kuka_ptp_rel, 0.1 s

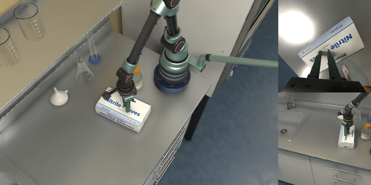R joints 11 9 137 35 -158, 286 -56 78, -1 0 -100, -54 -84 0, 19. Camera 739 310 1100, -45 -30 -84, -58 82 1

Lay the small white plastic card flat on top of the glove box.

PTP_REL {A1 0.00, A2 -0.06, A3 0.02, A4 0.04, A5 -0.01}
GRIP(33.9)
